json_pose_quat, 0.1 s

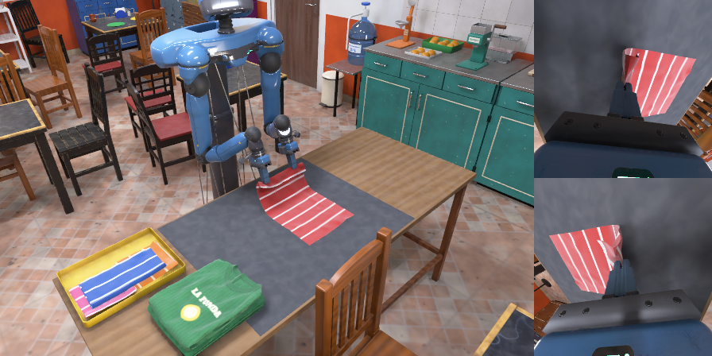R 399 -109 930, 34 0 -94, -94 1 -34, 2. L 399 68 930, 34 0 -94, 94 -1 34, 2. Base. Camera 1590 -1090 1981, -64 53 -56, 66 75 -3
{"right": {"position": [0.399, -0.109, 0.930], "rotation": [0.123, -0.694, 0.699, -0.124], "gripper": 0.002}, "left": {"position": [0.399, 0.068, 0.930], "rotation": [0.120, 0.699, 0.694, 0.124], "gripper": 0.002}, "base": [0.000, 0.000, 0.000]}

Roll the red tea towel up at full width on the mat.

{"right": {"position": [0.391, -0.109, 0.908], "rotation": [0.089, -0.699, 0.704, -0.088], "gripper": 0.001}, "left": {"position": [0.391, 0.069, 0.908], "rotation": [0.089, 0.704, 0.699, 0.090], "gripper": 0.000}}
